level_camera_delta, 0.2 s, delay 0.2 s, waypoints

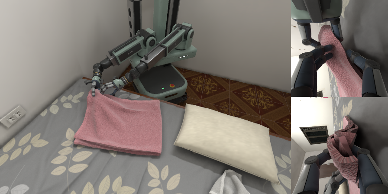R -321 675 644, 8 17 -98, -1 99 17, 8, tips 0 -16 146, 12 8 147, -12 12 147. L -267 697 683, -81 34 -48, 29 94 17, 33, tips 0 25 145, 12 -25 147, -12 -24 147. Camera 775, 1 73 69, 100 -1 0

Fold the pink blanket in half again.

R499501500501500499492t500512495i500490496m500491496 L502499501500500500482t500491500i500510500m500510500
